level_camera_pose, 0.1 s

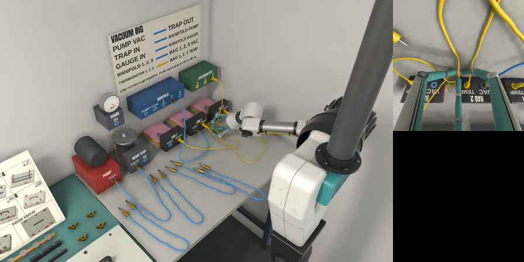R 90 1085 1308, -51 71 48, -85 -35 -39, 16, tips 0 -14 199, 13 7 199, -13 7 199. Base. Camera 1101, 0 64 77, 100 0 0
R523771577449571548415465461016t500500500i500500500m500500500 B500500500

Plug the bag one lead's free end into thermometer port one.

R523772577449571549415465461006t500504499i495497499m505497499
